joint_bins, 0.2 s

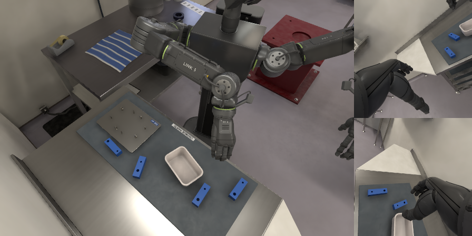R joints 122 1 -101 87 90 -64 64, 487 148 248, -1 -1 -100, 90 44 -1, 47, tips 13 12 105, 18 70 106, 3 73 105, -10 72 102, -23 73 92. L joints 55 129 -41 120 117 -59 3, 325 466 273, 0 0 -100, -100 0 0, 81, tips 13 10 103, 18 -89 104, 3 -90 105, -11 -90 102, -24 -88 86. Torso joints 730. Base. Camera 825 150 844, -52 -25 -82, -43 90 0

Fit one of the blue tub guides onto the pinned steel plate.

93 115 137 106 116 143 80 148 128 128 128 128 128 128 128 129 128 128 128 128 128 128 128 128 128 128 128 128 128 128 255 128 128 128 128 128 128 128 128 128 128 128 128 128 128 128 128 128 128 128
